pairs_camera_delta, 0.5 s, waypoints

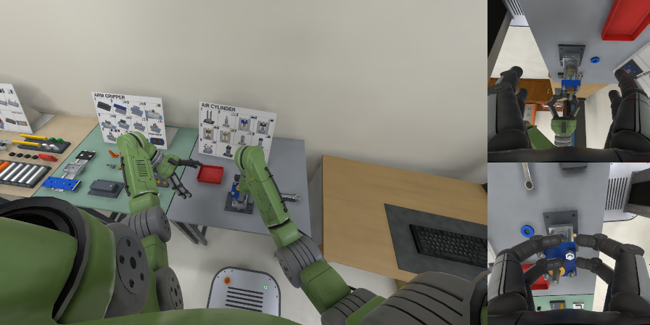R 18 134 751, 0 58 81, -19 80 -57, 16, tips 18 -16 131, 18 16 130, -18 16 131, -18 -16 130. L -217 71 745, 64 53 56, 15 -80 58, 126, tips 18 74 147, 18 -74 147, -18 -74 147, -18 74 147. Base. Camera 847, 0 -59 -81

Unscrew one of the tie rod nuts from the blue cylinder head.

R: position x=-5 y=+10 z=-4 rotation rx=-0.1 ry=+20.0 rz=+28.1 thumb thumb_x=+0 thumb_y=+0 thumb_z=+0 index index_x=+0 index_y=+0 index_z=+0 middle middle_x=+0 middle_y=+0 middle_z=+1 ring ring_x=+0 ring_y=+0 ring_z=+0 | L: position x=+0 y=+0 z=+0 | base forward=+0 left=+0 turn_left=+0.0
